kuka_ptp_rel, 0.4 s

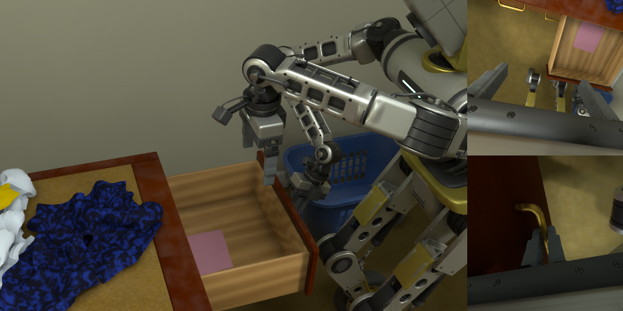R joints 55 43 -126 117 1 -63 25, 285 -160 621, 44 8 -89, -90 -1 -44, 10. L joints 119 19 -105 66 117 -97 44, 518 116 1084, 0 0 -100, 0 -100 0, 110. Torso joints 357. Camera 853 943 1802, -25 -74 -62, -95 31 3

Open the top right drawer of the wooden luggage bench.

R: PTP_REL {A1 -1.00, A2 -0.01, A3 -0.01, A4 1.04, A5 -1.51, A6 -1.51, A7 0.59}
R: GRIP(0.5)
